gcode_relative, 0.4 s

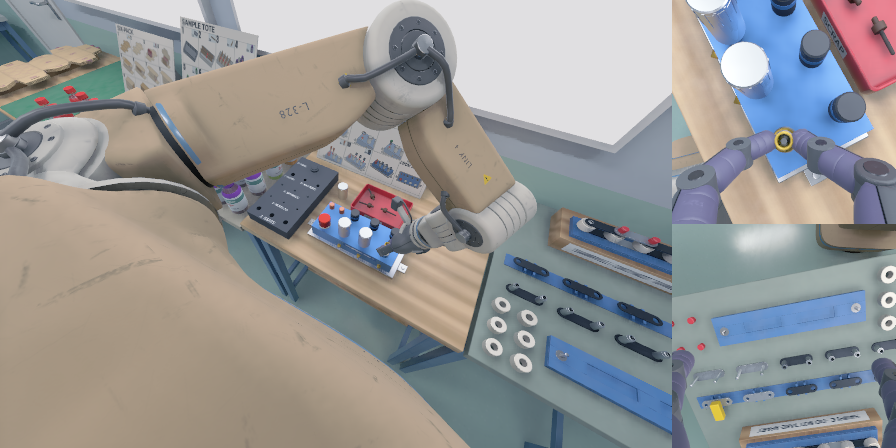R 452 -434 275, 0 0 -100, 0 100 0, 126, tips 0 -74 146, 0 74 147. L 369 161 63, 9 41 -91, 98 -21 0, 9, tips 0 13 146, 0 -13 147. Base. Head 44 55. Camera 69 48 578, 41 40 -82, 70 -72 0

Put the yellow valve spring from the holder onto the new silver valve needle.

T2 G91 G1 X0.0 Y0.2 Z0.7 A0.0 B0.0 C0.0 S14.2
T2 M100 (thumb) 0.0 6.9 1.5
T2 M100 (index) 0.0 -9.1 2.3
